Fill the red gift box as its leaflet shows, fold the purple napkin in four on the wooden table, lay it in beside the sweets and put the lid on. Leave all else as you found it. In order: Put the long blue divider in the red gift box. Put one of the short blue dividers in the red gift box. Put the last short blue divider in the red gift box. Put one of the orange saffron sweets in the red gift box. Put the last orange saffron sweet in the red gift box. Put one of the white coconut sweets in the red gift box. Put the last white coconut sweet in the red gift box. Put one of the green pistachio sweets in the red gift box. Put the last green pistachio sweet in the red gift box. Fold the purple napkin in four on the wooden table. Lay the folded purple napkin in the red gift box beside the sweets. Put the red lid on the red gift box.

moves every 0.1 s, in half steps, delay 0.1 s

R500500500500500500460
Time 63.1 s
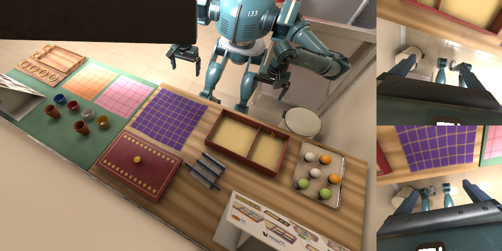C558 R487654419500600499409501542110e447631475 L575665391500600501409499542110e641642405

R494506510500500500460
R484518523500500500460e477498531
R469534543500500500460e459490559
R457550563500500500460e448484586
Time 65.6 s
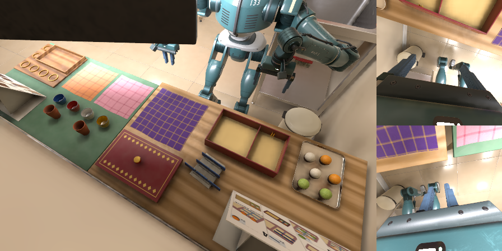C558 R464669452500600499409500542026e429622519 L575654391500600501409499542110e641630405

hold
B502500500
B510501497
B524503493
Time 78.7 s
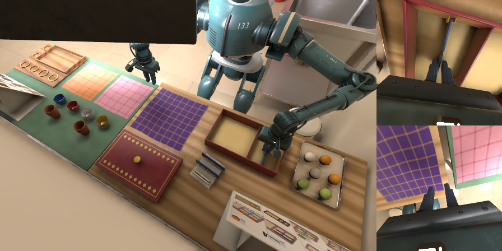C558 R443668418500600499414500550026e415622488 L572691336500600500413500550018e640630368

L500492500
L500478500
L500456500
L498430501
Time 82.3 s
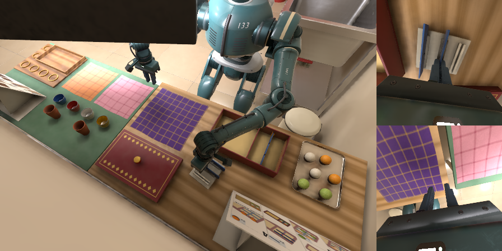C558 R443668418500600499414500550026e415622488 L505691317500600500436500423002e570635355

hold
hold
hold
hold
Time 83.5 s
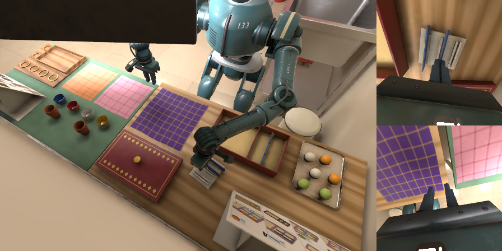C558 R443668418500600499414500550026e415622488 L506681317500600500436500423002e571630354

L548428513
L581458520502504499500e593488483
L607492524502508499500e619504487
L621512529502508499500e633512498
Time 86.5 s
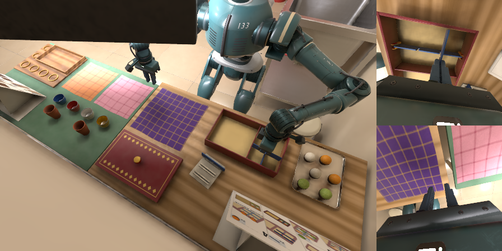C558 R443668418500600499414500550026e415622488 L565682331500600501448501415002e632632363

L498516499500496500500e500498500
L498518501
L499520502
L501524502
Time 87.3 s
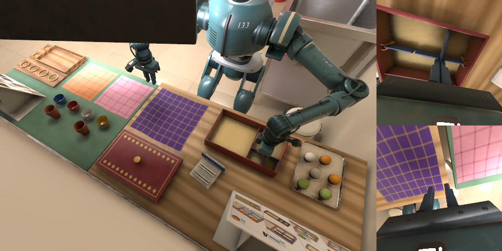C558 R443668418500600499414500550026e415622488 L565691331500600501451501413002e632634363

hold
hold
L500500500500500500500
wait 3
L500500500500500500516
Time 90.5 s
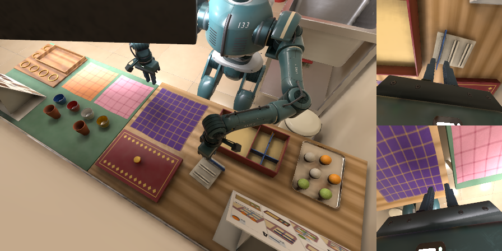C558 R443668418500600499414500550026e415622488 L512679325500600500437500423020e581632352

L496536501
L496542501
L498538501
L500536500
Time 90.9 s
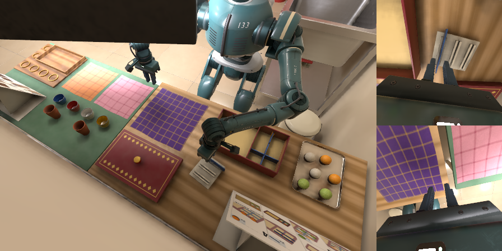C558 R443668418500600499414500550026e415622488 L511686325500600500437500422020e580635353

L501532502
L500520500
hold
hold
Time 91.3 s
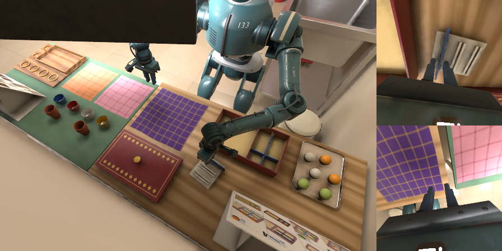C558 R443668418500600499414500550026e415622488 L511691325500600500437500423020e580638353

L500500500500500500480
hold
hold
hold
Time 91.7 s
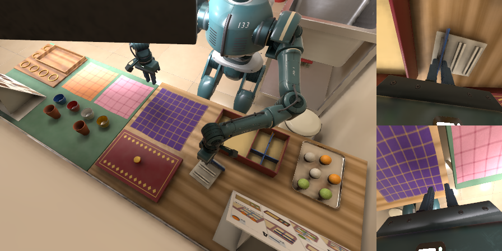C558 R443668418500600499414500550026e415622488 L511691325500600500437500423002e580638353

hold
hold
L500482500
L500462500e501480496
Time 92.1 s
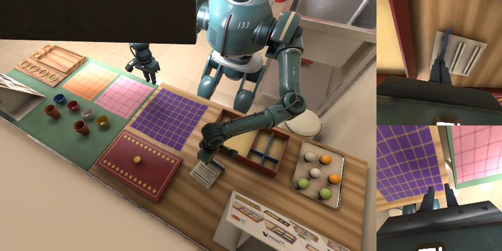C558 R443668418500600499414500550026e415622488 L511691325500600500437500423002e580637353

L500442500e500468494
L505432503e507464494
L526424509500502500500
L553430517
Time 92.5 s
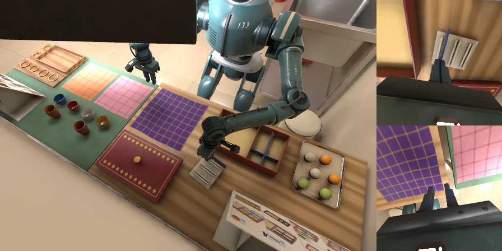C558 R443668418500600499414500550026e415621488 L512678326500600500437500423002e583630352

L587462524500504500500
L612494531502508499500
L624512536502508499500
L624512538502508499500
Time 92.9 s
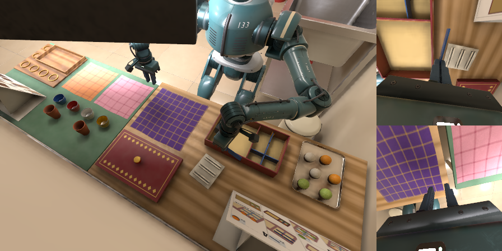C558 R443668418500600499414501550026e415621488 L531672332500600499433499425002e606631353

L622512539504508499500
L622514539504506499500
L617514536502506499500
L608510533502506499500
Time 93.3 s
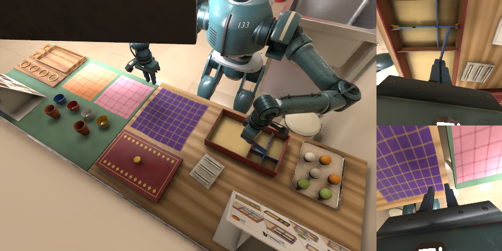C558 R443668418500600499414501550026e415621488 L557674340500600500430500429002e631630362

L583508525502506499500
L555506517
L526504509
hold
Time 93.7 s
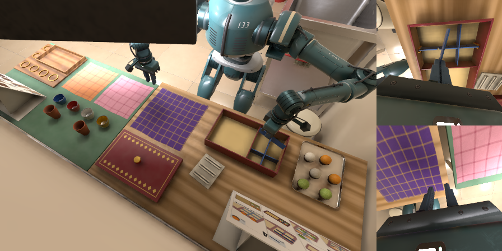C558 R443668418500600499414501550026e415621488 L573675345500600501427500431002e643628371

hold
hold
L502500499
hold
hold
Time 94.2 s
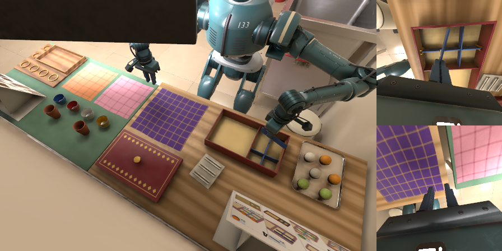C558 R443668418500600499414500550026e415621488 L573676345500600501427500431002e643628371

hold
L500508500
L500518500498502501500
L500520500
L500518500
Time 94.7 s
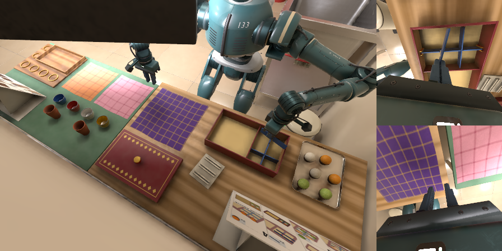C558 R443668418500600499414500550026e415621488 L573678345500600500427500432002e643628371

L500516500
L500516500500498500500
L498510501500490500500
L498504499500484500500
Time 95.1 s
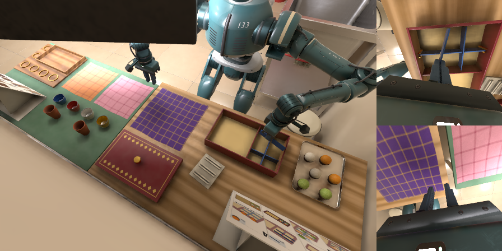C558 R443668418500600499414500550026e415621488 L573681345500600500428500431002e643629371

L497502497500482500500
L498502499500480500500
L498502499500480500500e499496498
L499502498500480500500
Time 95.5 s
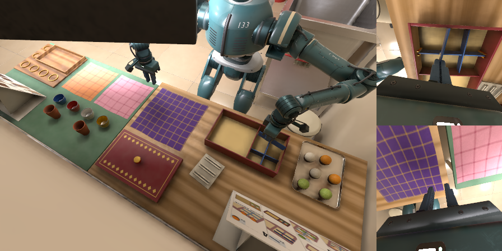C558 R443668418500600499414500550026e415621488 L573682345500600500438500421002e643629371

L499502496500480500500
L499504498500482500500
L499508498500488500500
L499514498
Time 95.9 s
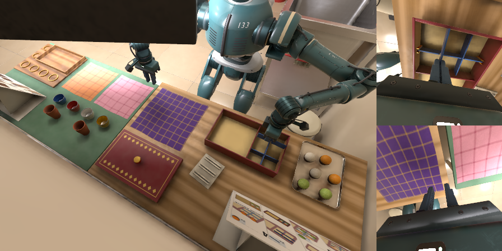C558 R443668418500600499414500550026e415622488 L572683344500600500450500414002e643629370

L500518500
L500520500
L500522500
L500526500
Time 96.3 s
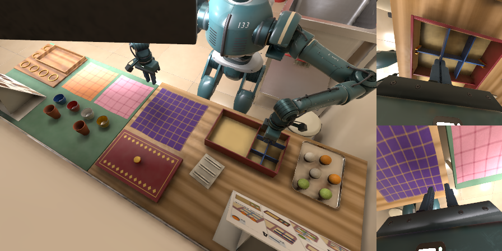C558 R443668418500600499414500550026e415622488 L572686344500600500451500413002e642630370

L500528500
L500524500
L500514500
hold
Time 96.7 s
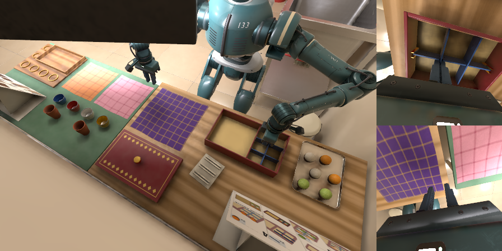C558 R443668418500600499414500550026e415621488 L572691344500600500450500413002e642631370

hold
L500500500
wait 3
L500500500500500500516
hold
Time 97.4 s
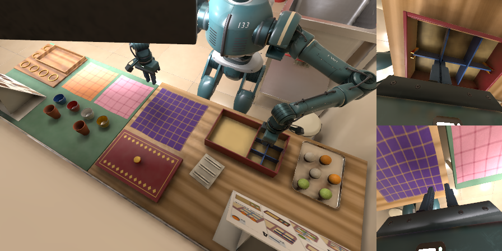C558 R443668418500600499414500550026e415622488 L572691344500600500450500413002e642631370

hold
hold
hold
L500488500
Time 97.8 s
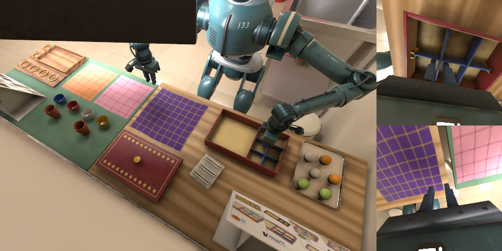C558 R443668418500600499414500550026e415622488 L572691344500600500450500413018e642631370

L500470500
L502444499
L504422499501502502532
L519428494500518500500
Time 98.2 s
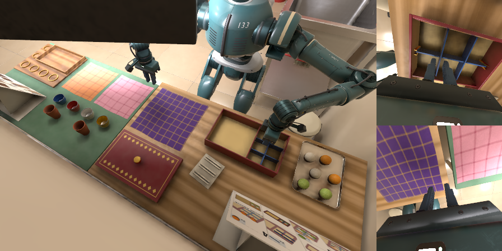C558 R443668418500600499414500550026e415622488 L572683344500600500450500413018e643629371

L540452488500538500500
L561478480502562499500
L572496474502580499500
L580506474500590500500
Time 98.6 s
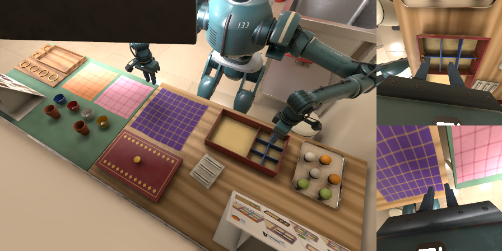C558 R443668418500600499414500550026e415622488 L582674341499600501424500435050e649625377

L584506473499592498500
L586506472499592498500
L585506470500594500500
L585506470500594500500
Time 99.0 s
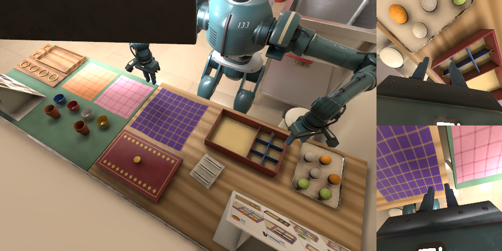C558 R443668418500600499414500550026e415622488 L600675335500600500400500497050e657621386

L586506472499592498500
L586508472499592498500
L586508472500594500500
L581506472500588500500
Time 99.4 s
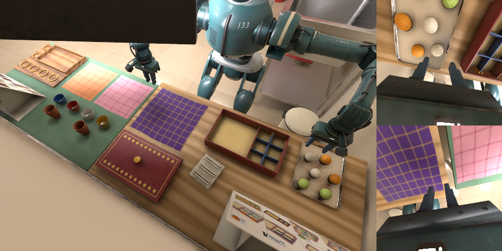C558 R443668418500600499414500550026e415622488 L618676329500600500420500560050e660618392

L574504476499580498500
L557504481499564498500e507504508
L538504487500544500500
L519502492500524500500
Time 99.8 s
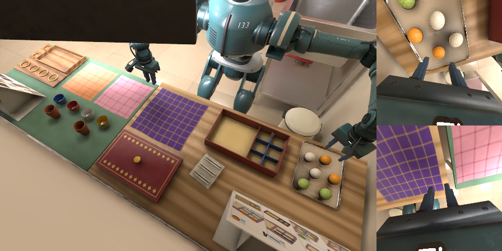C558 R443668418500600499414500550026e415622488 L633677325500600500462500592050e661618394

L508502498499508498500
hold
hold
hold
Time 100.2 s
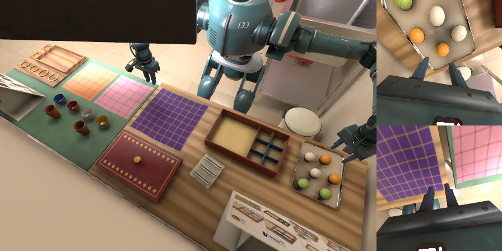C558 R443668418500600499414500550026e415622488 L634678324500600500468500595050e661618394

L487516500
L479534500
L479542498
L485542498
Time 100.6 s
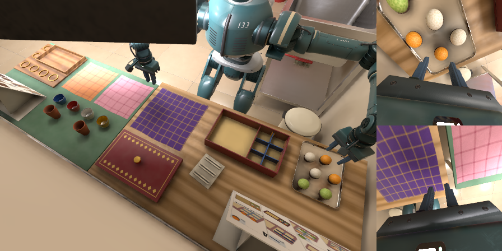C558 R443668418500600499414500550026e415622488 L631683324500600500468500595050e660618392

L492538500
L496534501
L500520500
hold
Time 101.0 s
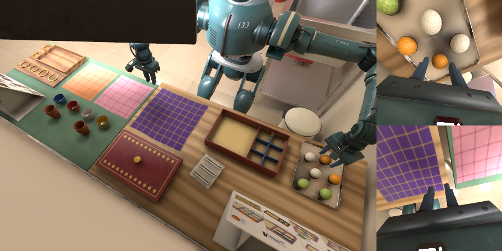C558 R443668418500600499414500550026e415622488 L630690324500600500468500595050e659619391

L500500500
L500500500500500500483
hold
hold
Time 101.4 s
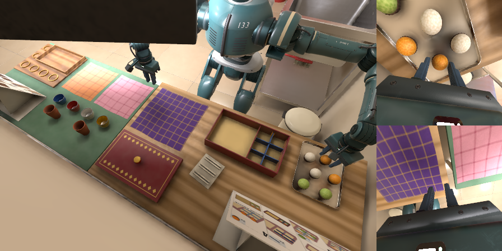C558 R443668418500600499414500550026e415622488 L630690324500600500468500595037e659619391

hold
hold
L500498500500500500496
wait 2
L500500500
L500498500
L500484500
L500466500
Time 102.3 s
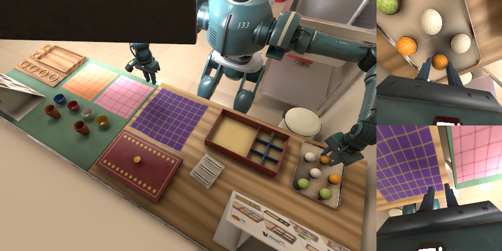C558 R443668418500600499414500550026e415622488 L630689324500600500468500595036e659619391

L498446501
L492430500
L461432497
L423446494
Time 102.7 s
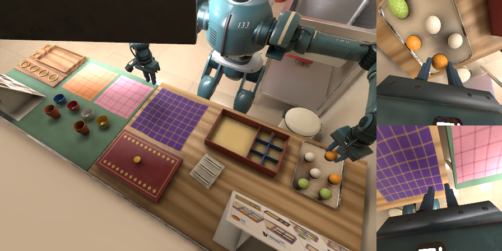C558 R443668418500600499414500550026e415622488 L627676324500600500468500595036e659619391

L386474490
L367496488
L359508488501502502500
L359508488e427526424
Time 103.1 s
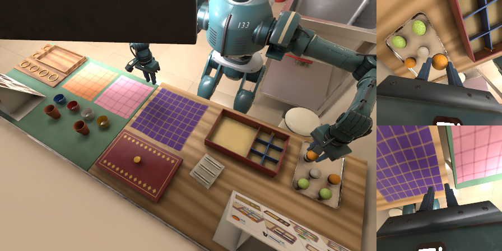C558 R443668418500600499414500550026e415622488 L600673321500600501468500595036e649625377

L366506490
L378506490
L408506494
L440502495
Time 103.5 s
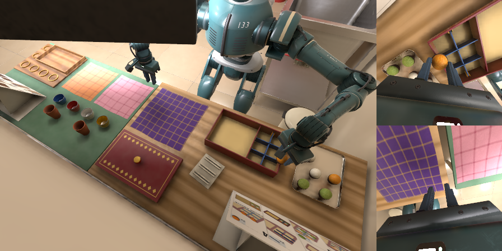C558 R443669418500600499414500550026e415621488 L575675319500600501469499595036e634629364

L472500498
hold
L500500500
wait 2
L499516498
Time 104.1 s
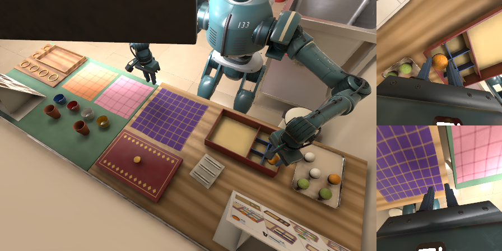C558 R443668418500600499414500550026e415621488 L571675319499600500469499595036e631630362

L499534498
L499542498
L499542498
L500540500
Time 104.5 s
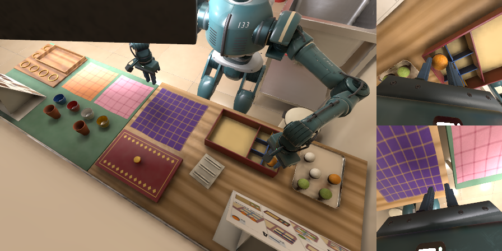C558 R443668418500600499414500550026e415621488 L571681318499600501469499595036e631632362

L498536501
L498528501
L500522500
L500512500
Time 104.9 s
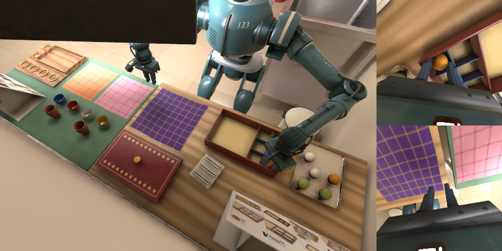C558 R443668418500600499414500550026e415621488 L571688318499600501469499595036e631634363

L500504500
hold
hold
L500500500501502502515
L500500500501502502504
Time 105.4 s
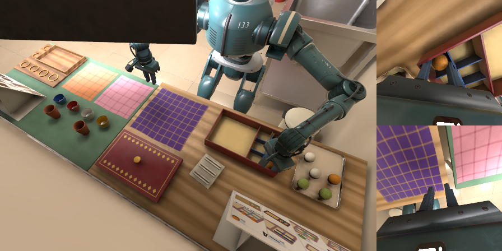C558 R443668418500600499414500550026e415621488 L571689318499600500469499595036e631634363

L500494500500500500500
L500480500
L500460500
L500444500
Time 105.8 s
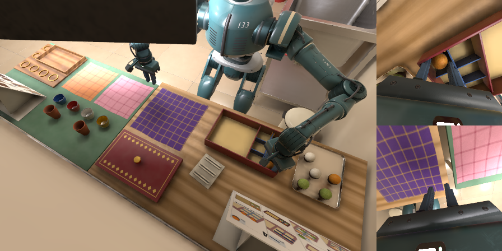C558 R443668418500600499414500550026e415621488 L571687318499600501469499595040e631633363

L516440497500500500509
L543440489
L576458483
L604484477
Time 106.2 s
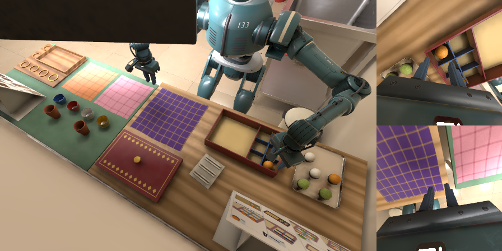C558 R443668418500600499414500550026e415621488 L577674317499600500469500595049e636629365

L622508474
L627512472499498498500
L627512472
L627512472
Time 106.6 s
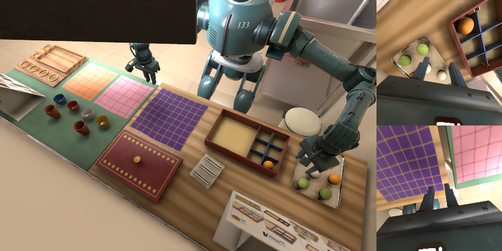C558 R443668418500600499414500550026e415621488 L603675311499600500469500595049e646626374

L621512472
L612510475
L590508481
L563506487
